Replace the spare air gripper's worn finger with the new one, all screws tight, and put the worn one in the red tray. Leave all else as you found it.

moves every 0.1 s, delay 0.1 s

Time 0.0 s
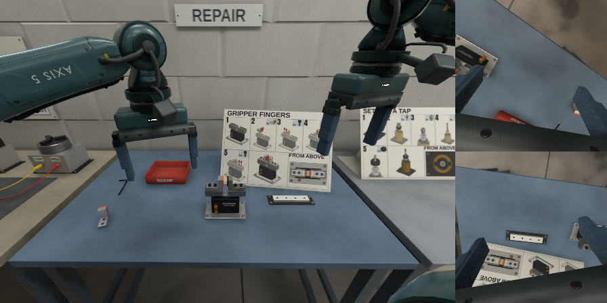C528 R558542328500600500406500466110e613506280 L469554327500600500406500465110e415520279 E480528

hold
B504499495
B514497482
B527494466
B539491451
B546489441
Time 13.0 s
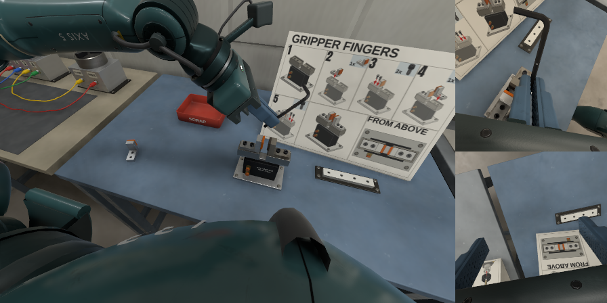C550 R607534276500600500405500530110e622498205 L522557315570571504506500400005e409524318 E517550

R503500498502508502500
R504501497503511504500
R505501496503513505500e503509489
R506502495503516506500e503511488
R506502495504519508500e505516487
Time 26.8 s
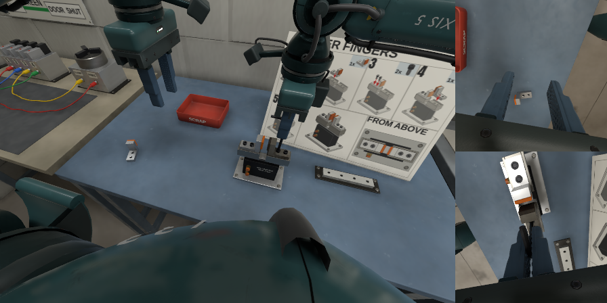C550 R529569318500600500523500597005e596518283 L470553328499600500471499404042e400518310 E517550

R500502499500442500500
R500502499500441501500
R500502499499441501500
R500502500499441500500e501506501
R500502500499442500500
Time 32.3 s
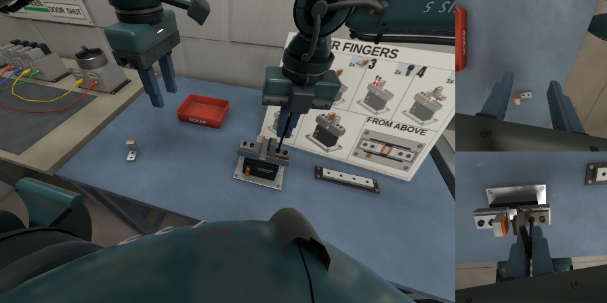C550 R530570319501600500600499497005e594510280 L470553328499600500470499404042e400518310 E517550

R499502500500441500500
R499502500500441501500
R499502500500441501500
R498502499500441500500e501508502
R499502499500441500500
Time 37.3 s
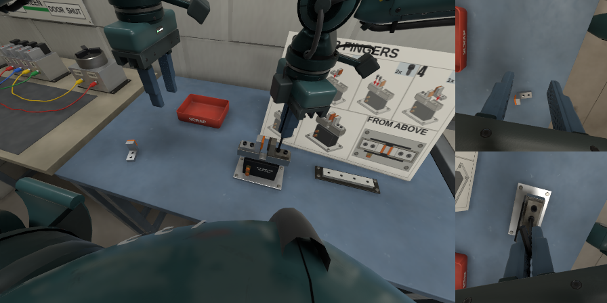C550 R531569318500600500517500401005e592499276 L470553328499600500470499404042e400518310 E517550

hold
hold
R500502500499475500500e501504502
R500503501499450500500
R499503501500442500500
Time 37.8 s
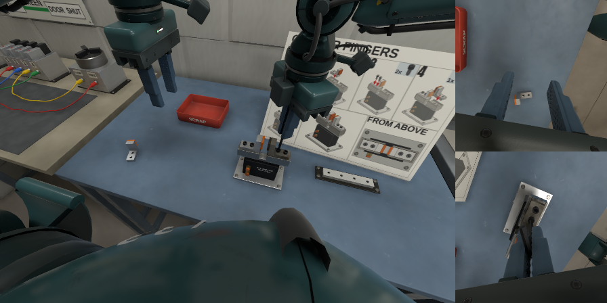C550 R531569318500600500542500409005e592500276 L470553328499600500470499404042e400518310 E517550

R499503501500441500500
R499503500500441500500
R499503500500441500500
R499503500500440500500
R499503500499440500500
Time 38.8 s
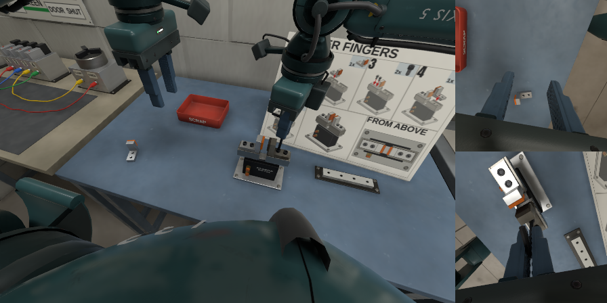C550 R529569318501600501548499588005e595514282 L470553328499600500470499404042e400518310 E517550

R500503498499440501500
R500503498499441501500
R500503498499441500500e503509501
R500503498499440500500
R501504498499440500500
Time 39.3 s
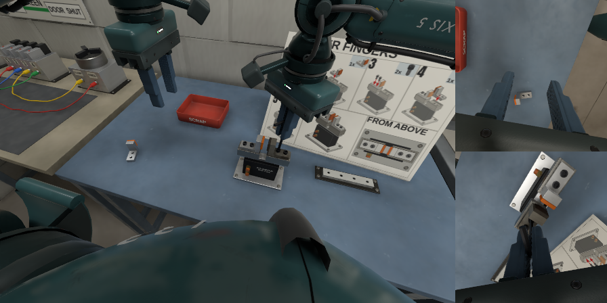C550 R530569317500600501442499581005e596520283 L470553328499600500471499404042e400518310 E517550

R501503499499441500500
R501503499499441500500
R501503499499440500500e501507501
R502503499499440500500
R502503500499441500500
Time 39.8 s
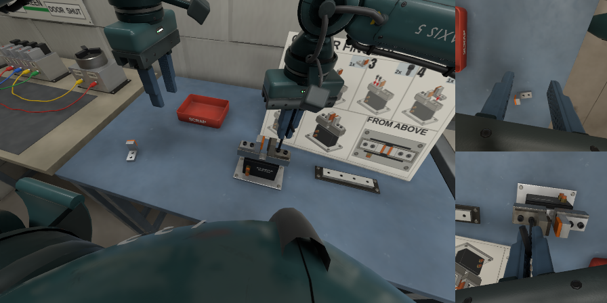C550 R530569317500600500401500484005e597524284 L470553328499600500471499404042e400518310 E517550

R501503500499445500500
R501501500499469499500
R500498499500492499500
R500496499500503500500
R500494499499508500500
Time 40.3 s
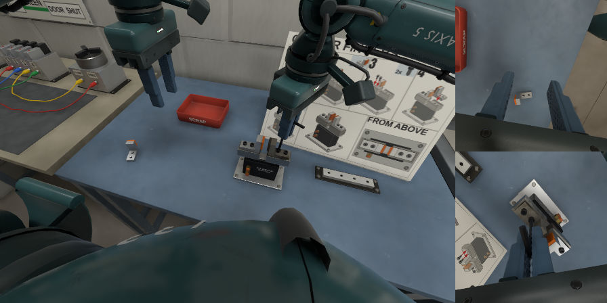C550 R531569317500600500427500432005e597527284 L470553328499600499470499404042e400518310 E517550

R500496499499522500500
R499499500500539500500
R499500500500551500500e500491498
R499500500500556500500
R499500500500558500500
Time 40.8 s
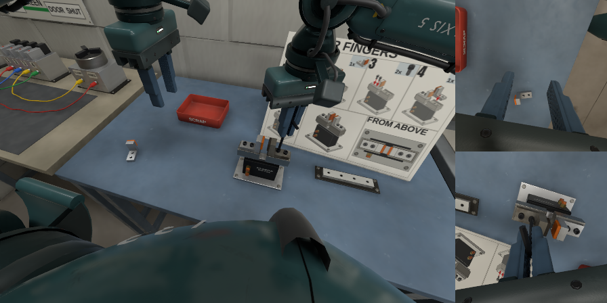C550 R530567317500600499401500490005e596524284 L470553328499600500470499404042e400518310 E517550

R499500500500558500500
R499499501500559500500
R499500501501558500500e499489497
R499500501501558500500
R499500501500558500500
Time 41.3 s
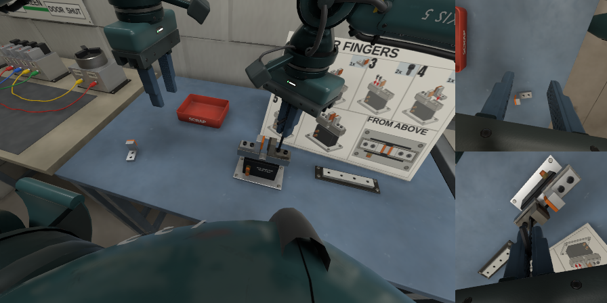C550 R530567317500600500446500584005e596519283 L470553328499600499471499404042e400518310 E517550

R500500501500558500500
R500500502500559500500e499489497
R500500501500559500500
R500499501500558500500
R500499501501558500500
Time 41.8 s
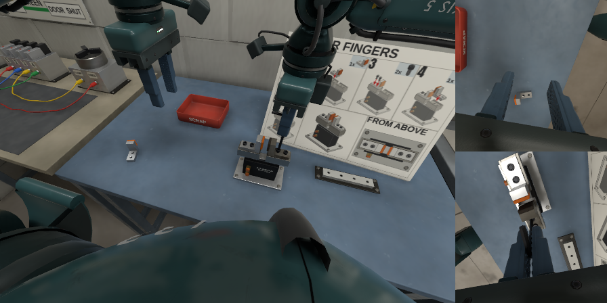C550 R529567318500600500553500585005e595513282 L470553328499600500470499404042e400518310 E517550

R500500500500558500500e498486495
R501500500500558500500
R501500501500558500500
R501500500500559500500
R501500500500558500500
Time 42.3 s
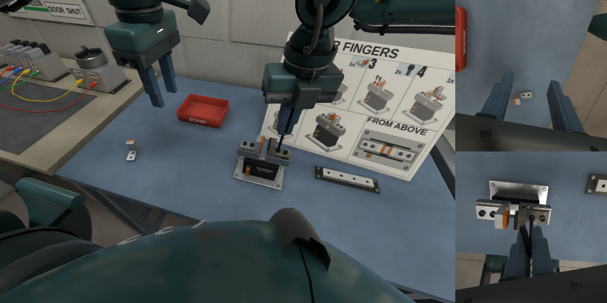C550 R530567319500600500600500491005e594507279 L470553328499600500470499404042e400518310 E517550

R501500500500558500500e495484493
R501501499500559500500
R501500499500558500500
R501500499500554500500
R500501499500534500500
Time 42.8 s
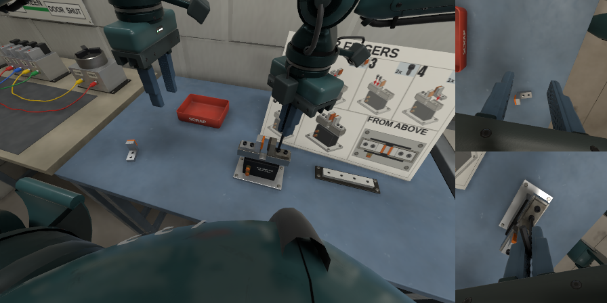C550 R531567318500600500537500407005e591499276 L470553328499600500471499404042e400518310 E517550

R500502499500512500500
R500503500
R500503500
R499503500
R499504500
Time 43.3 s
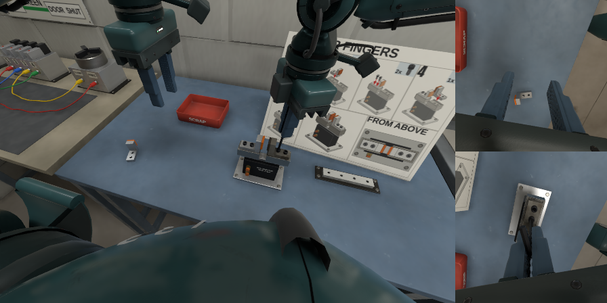C550 R531568318500600500518500402005e590497275 L470553328499600500470499404042e400518310 E517550

hold
R499502499
hold
hold
R499502500499475500500
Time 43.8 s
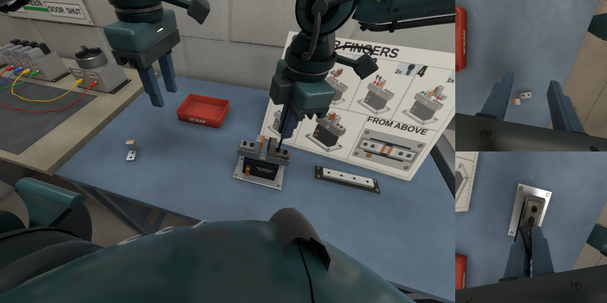C550 R531569318501600500518500402005e590497275 L470553328499600500470499404042e400518310 E517550

R499503501499451500500
R499502501499442501500
R499502501500441501500
R499502501500441501500e505513505
R499502501500441500500
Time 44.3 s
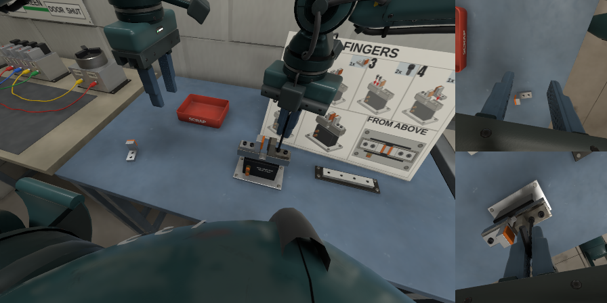C550 R530569319501600500589499454005e593504278 L470553328499600500470499404042e400518310 E517550

R498503500500441500500
R498503500500441501500
R498503500499441501500
R498503499499441501500
R499503499500441501500e503511503
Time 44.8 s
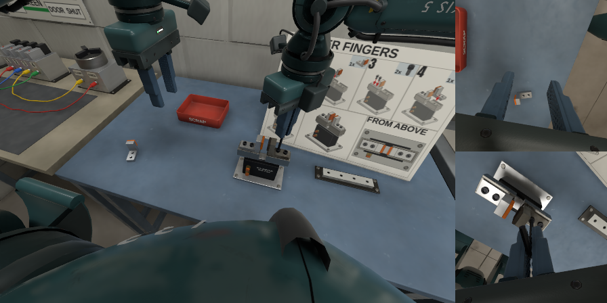C550 R529569319501600500581499559005e594511281 L470553328499600500470499404042e400518310 E517550

R499503498500440501500
R499503498500440501500
R499503498499441500500
R499503499499441500500
R500503499499440501500
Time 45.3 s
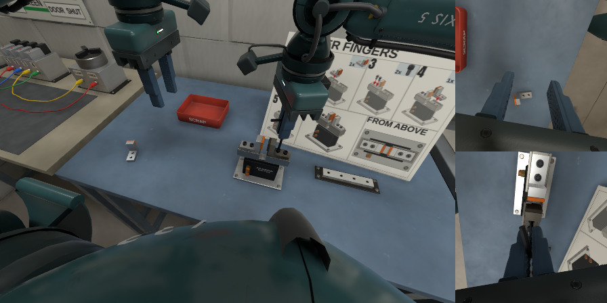C550 R529569318501600501483499599005e595516282 L470553328499600500470499404042e400518310 E517550

R500503499499440501500e503509501
R500503499499441500500
R500503499499441500500
R501502499499441501500
R501502500499441501500
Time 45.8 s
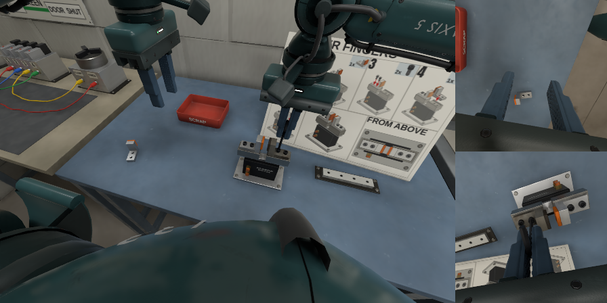C550 R530569317500600500404500528005e596521283 L470553328499600500471499404042e400518310 E517550

R501502501500441500500
R500502501500441500500
R500502501500445500500e500505501
R500500501500467501500
R500498500500492501500
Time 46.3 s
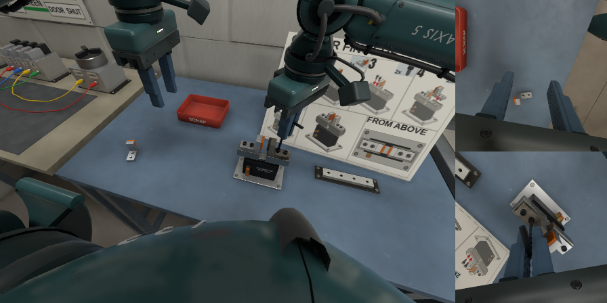C550 R531569317501600500427500432005e596526284 L470553328499600500471499404042e400518310 E517550

R500495500500503500500
R500493500500508500500
R499495499500523500500
R500498499500539500500
R499500500500550500500
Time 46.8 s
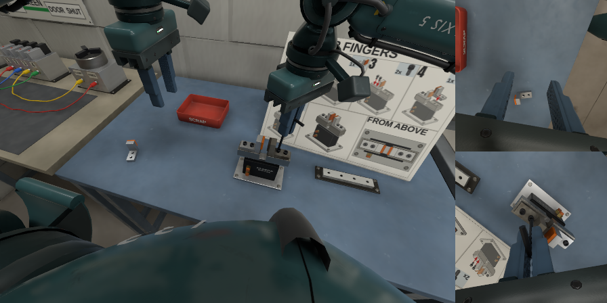C550 R530567317500600500412500452005e596524284 L470553328499600500470499404042e400518310 E517550

R499500500500556500500
R499500500500558500500e500489497
R499500500500558500500
R499500501500558500500
R499500501500558500500
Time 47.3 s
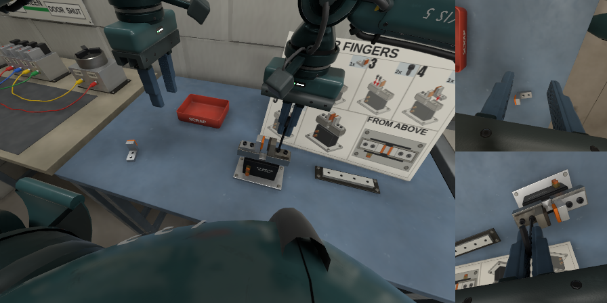C550 R530567317500600500415500553005e596519283 L470553328499600500471499404042e400518310 E517550

R499499501500559500500
R499499501501559500500e499487496
R500500501501558500500
R500500501500558500500
R500501502500558500500
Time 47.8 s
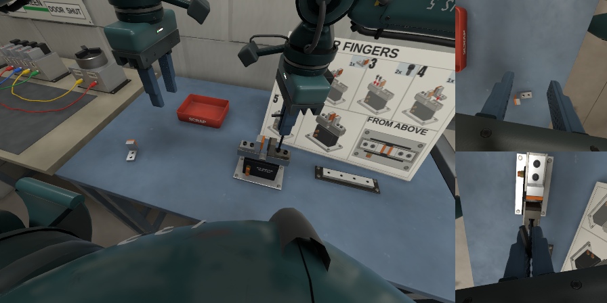C550 R529566318500600500510500599005e595514282 L470553328499600500471499404042e400518310 E517550

R500501502500558500500e498488496
R501500501500559500500
R501500500500559500500
R500500501500558500500
R501500501500558500500
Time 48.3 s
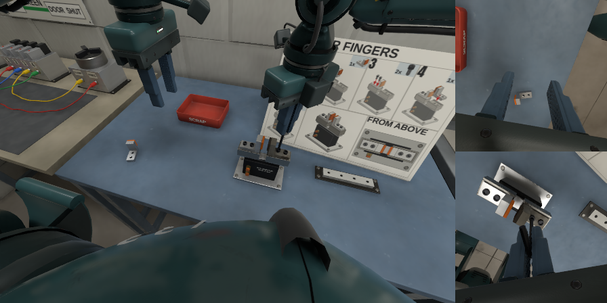C550 R530567319500600500594500535005e594508280 L470553328499600500470499404042e400518310 E517550

R501500500501558500500e496485494
R501500500500559500500
R501500500500559500500
R501500500500558500500e493484493
R501500499500558500500
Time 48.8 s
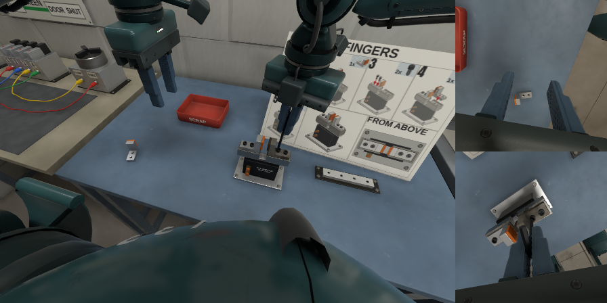C550 R530567319500600500573500431005e592501277 L470553328499600500470499404042e400518310 E517550

R501500498500555500500
R501501498500534500500
R500502499500512500500
R500503500
R500504500
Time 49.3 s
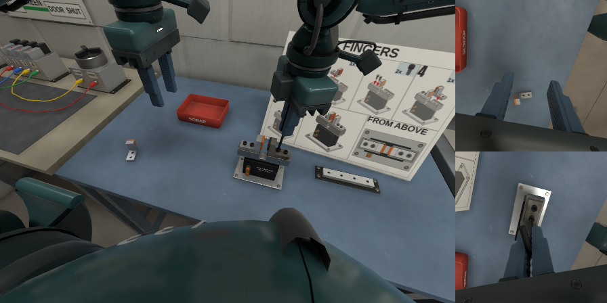C550 R531567318500600500517500401005e589495274 L470553328499600500471499404042e400518310 E517550

R500504500
R499504500
R499503500
hold
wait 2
Re506510504
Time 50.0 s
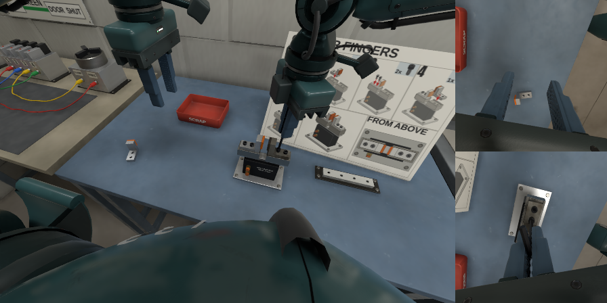C550 R531569318501600500517500402005e589495275 L470553328499600500470499404042e400518310 E517550

Re509517507
R499502500499489501500
R499502500499466501500
R499502500500449501500
R499502500500444501500
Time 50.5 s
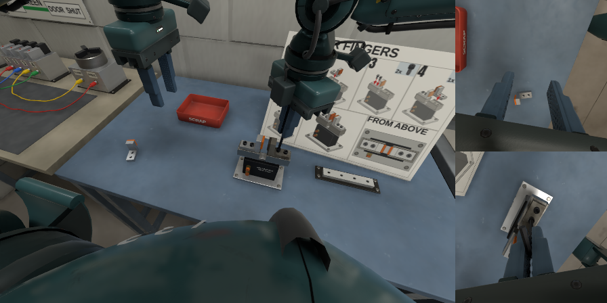C550 R531569318501600500549500413005e592501277 L470553328499600500471499404042e400518310 E517550

R499502500499443500500
R498502501499443500500
R498502500499442500500
R498502500500443501500
R498502500500443501500
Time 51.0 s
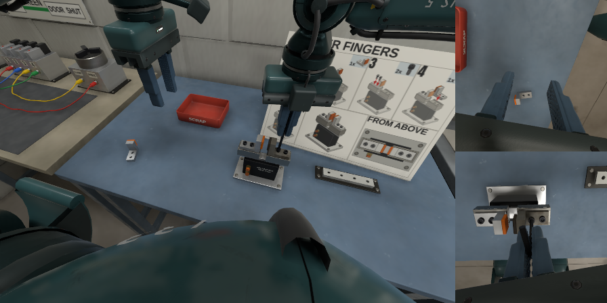C550 R530569319501600500600499501005e594509280 L470553328499600500471499404042e400518310 E517550

R498502500500442501500
R498502499499443501500e502509503
R498503499499443501500e501504501
R499503499500442501500
R499503499500443501500
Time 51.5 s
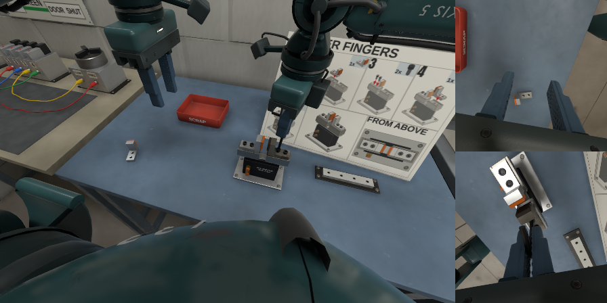C550 R529569318501600500547499589005e595513282 L470553328499600500470499404042e400518310 E517550

R499503499499443501500
R499503499499442501500
R500503499500442500500e502509502
R500502499500442501500
R501502499500442501500
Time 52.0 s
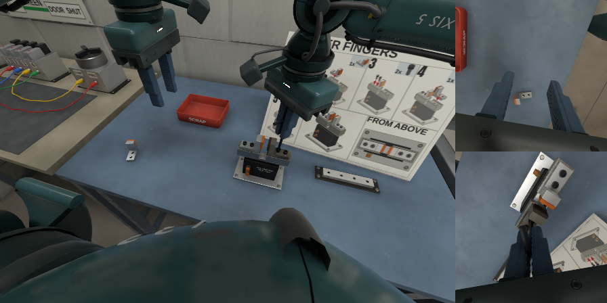C550 R529569317500600500444500583005e596519283 L470553328499600500470499404042e400518310 E517550

R501502500499443501500
R501502500500443500500
R501502500500442500500e501507501
R501502501500443500500
R501502501500443500500
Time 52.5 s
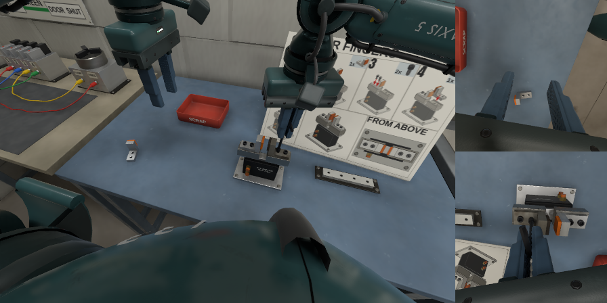C550 R530569317500600500401500490005e596523284 L470553328499600500470499404042e400518310 E517550

R501502501500449500500
R500502501500462500500
R500502501500472500500
R500502501500476501500
R500502500500477501500e500520503
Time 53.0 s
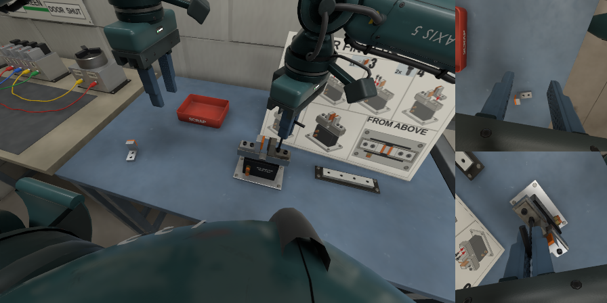C550 R531569317501600500434500424005e596526285 L470553328499600500471499404042e400518310 E517550

R501501500500484501500e496531506
R500498500499495500500
R500496500500502500500e499496500
R500495500500505500500e500489499
R500495500500510500500e501486498
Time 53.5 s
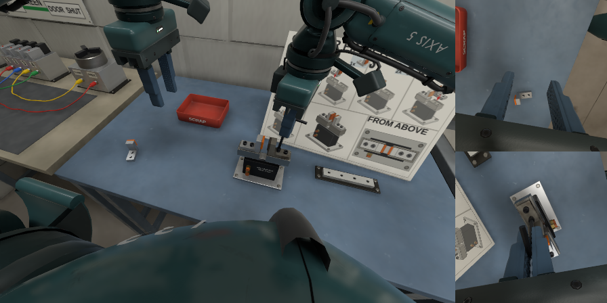C550 R531567317500600500447500415005e596533286 L470553328499600499471499404042e400518310 E517550

R499497500500519500500e503482496
R499499500500532500500
R500499499500546500500
R500500499500555500500e502491497
R501500499500557500500
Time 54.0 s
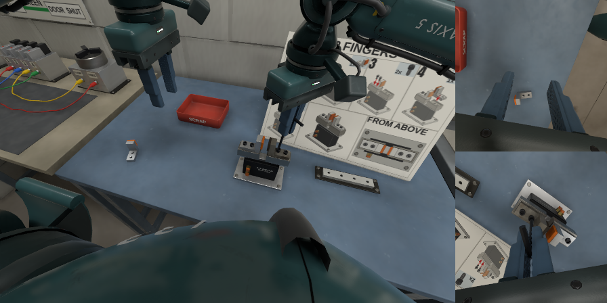C550 R531566317500600500408500460005e596526285 L470553328499600499470499404042e400518310 E517550

R501500499500557500500
R502500500500558500500
R502500500500558500500
R502499500500557500500
R502499500501557500500
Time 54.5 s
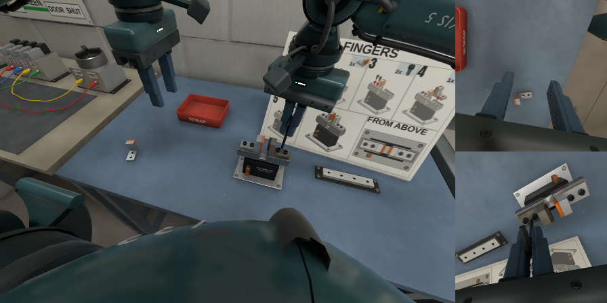C550 R531566317500600499422500563005e597522283 L470553328499600500471499404042e400518310 E517550

R502500500501557500500e503489495
R503500500500557500500
R503499500500557500500
R503500500500558500500
R503501500500558500500
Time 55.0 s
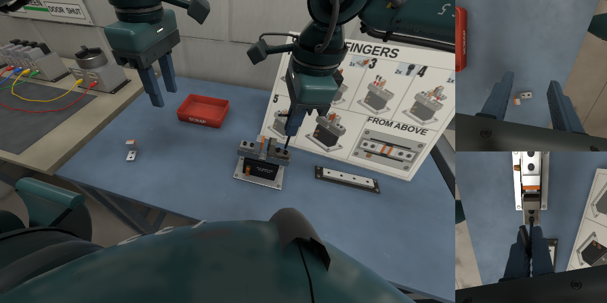C550 R532566317500600500520500598005e598517281 L470553328499600500470499404042e400518310 E517550

R503500501500557500500e501488495
R502500500500557500500
R501500500501557500500
R501501500500557500500e500494497
R502500500500558500500
